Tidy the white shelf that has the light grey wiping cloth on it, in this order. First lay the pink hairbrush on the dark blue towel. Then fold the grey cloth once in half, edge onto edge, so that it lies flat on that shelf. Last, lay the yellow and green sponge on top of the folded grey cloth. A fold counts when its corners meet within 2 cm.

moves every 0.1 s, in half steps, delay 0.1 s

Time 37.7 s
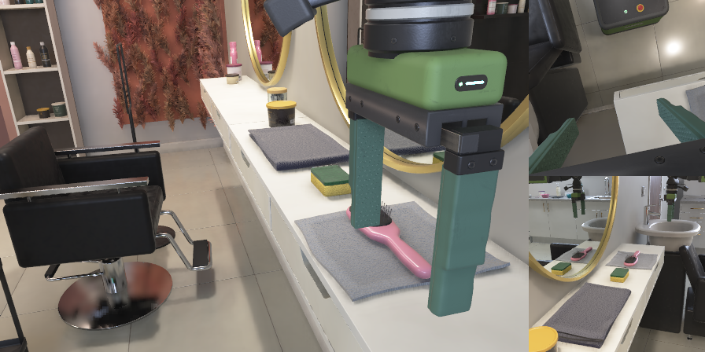C521 R522547319500600500478500598110e498480322

hold
R504500511500494500500
R509500524500484500494
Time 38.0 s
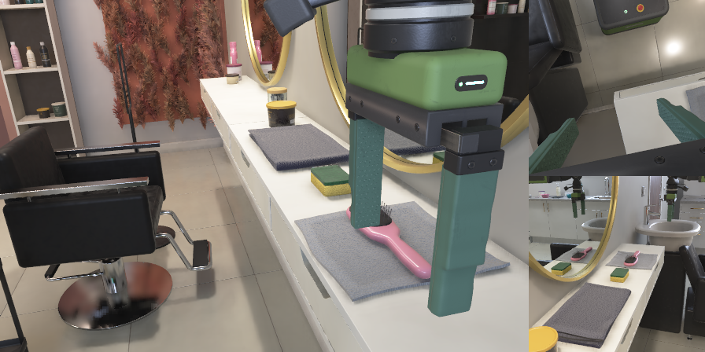C521 R522547319500600500477500597110e498480322

R517500543500472500500
R523500559500462500490
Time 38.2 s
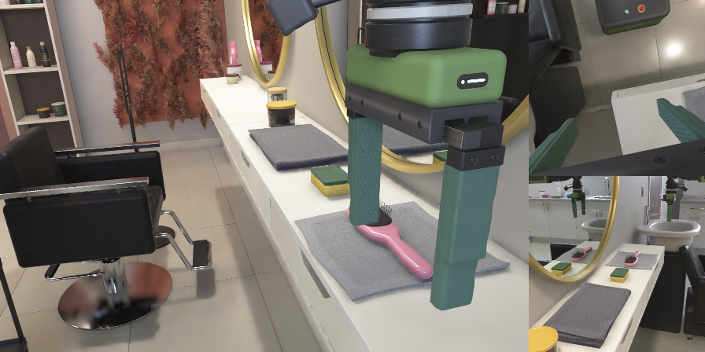C521 R523547321500600500473500596105e498480323

R528500571500456500500
R528500577500454500496
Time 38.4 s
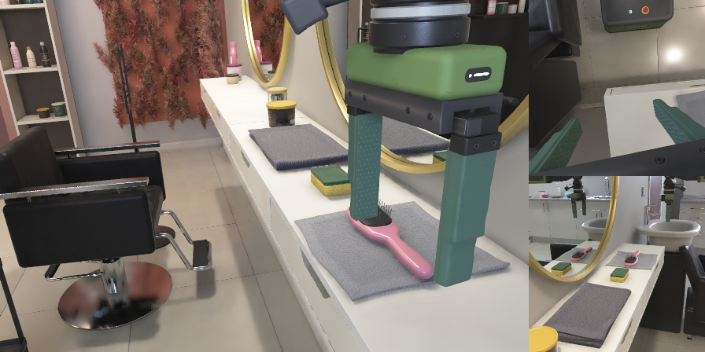C521 R525547326500600500462500593100e500480327

R529500578500452500500
R528500577500452500496
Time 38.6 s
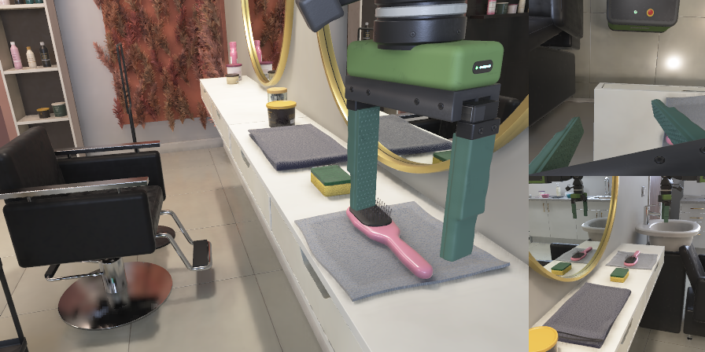C521 R528547334500600499447500585096e503480335

R528500575502452501500
R528500575503452499496
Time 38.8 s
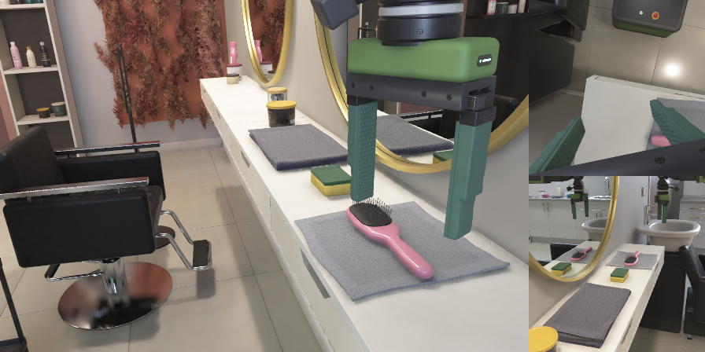C521 R530547341500600499435500576092e505480341

R528500575503452499500
R529500578501452498496
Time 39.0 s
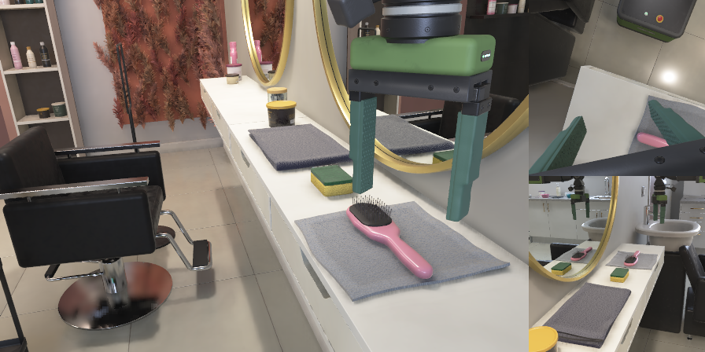C521 R532547347500600500425500566088e508480346

R529500578500452500500
R529500578500452500496
